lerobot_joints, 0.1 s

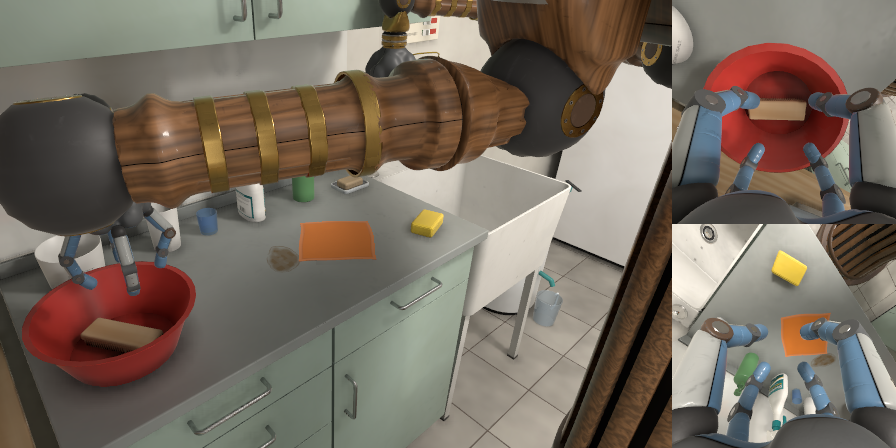R joints 41 92 -85 108 93 -94 -24, 646 -140 306, 0 0 -100, -3 100 0, 70, tips 0 -45 179, 45 0 179, 0 45 179, -45 0 179. L joints 75 89 -101 95 88 -79 102, 637 558 162, 0 0 -100, -15 -99 0, 100, tips 0 60 179, 59 0 179, 0 -60 179, -59 0 179. Torso joints 463. Camera -154 727 664, 66 -57 -49, -65 -76 1
{"right_j1.pos": 41.3, "right_j2.pos": 92.0, "right_j3.pos": -85.2, "right_j4.pos": 108.3, "right_j5.pos": 93.1, "right_j6.pos": -94.0, "right_j7.pos": -24.4, "right_grip.pos": 36, "right_thumb_x.pos": 0.0, "right_thumb_y.pos": -44.7, "right_thumb_z.pos": 179.0, "right_index_x.pos": 44.5, "right_index_y.pos": 0.0, "right_index_z.pos": 178.8, "right_middle_x.pos": 0.0, "right_middle_y.pos": 44.5, "right_middle_z.pos": 178.8, "right_ring_x.pos": -44.5, "right_ring_y.pos": 0.0, "right_ring_z.pos": 178.8, "left_j1.pos": 74.8, "left_j2.pos": 88.9, "left_j3.pos": -100.6, "left_j4.pos": 95.3, "left_j5.pos": 87.9, "left_j6.pos": -79.1, "left_j7.pos": 102.2, "left_grip.pos": 51, "left_thumb_x.pos": 0.0, "left_thumb_y.pos": 59.8, "left_thumb_z.pos": 178.6, "left_index_x.pos": 59.2, "left_index_y.pos": 0.3, "left_index_z.pos": 178.7, "left_middle_x.pos": -0.3, "left_middle_y.pos": -59.8, "left_middle_z.pos": 178.7, "left_ring_x.pos": -59.4, "left_ring_y.pos": 0.0, "left_ring_z.pos": 178.5, "t1.pos": 462.9}

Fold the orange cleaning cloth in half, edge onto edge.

{"right_j1.pos": 40.9, "right_j2.pos": 90.5, "right_j3.pos": -86.9, "right_j4.pos": 109.2, "right_j5.pos": 91.4, "right_j6.pos": -92.7, "right_j7.pos": -23.8, "right_grip.pos": 36, "right_thumb_x.pos": 0.0, "right_thumb_y.pos": -44.1, "right_thumb_z.pos": 178.2, "right_index_x.pos": 44.9, "right_index_y.pos": 0.0, "right_index_z.pos": 178.9, "right_middle_x.pos": 0.0, "right_middle_y.pos": 44.9, "right_middle_z.pos": 178.9, "right_ring_x.pos": -44.9, "right_ring_y.pos": 0.0, "right_ring_z.pos": 178.9, "left_j1.pos": 71.5, "left_j2.pos": 89.7, "left_j3.pos": -100.3, "left_j4.pos": 97.6, "left_j5.pos": 88.4, "left_j6.pos": -79.6, "left_j7.pos": 109.7, "left_grip.pos": 51, "left_thumb_x.pos": 0.0, "left_thumb_y.pos": 59.5, "left_thumb_z.pos": 178.5, "left_index_x.pos": 59.2, "left_index_y.pos": 0.4, "left_index_z.pos": 178.2, "left_middle_x.pos": -0.7, "left_middle_y.pos": -59.6, "left_middle_z.pos": 178.2, "left_ring_x.pos": -60.1, "left_ring_y.pos": -0.4, "left_ring_z.pos": 178.5, "t1.pos": 457.9}
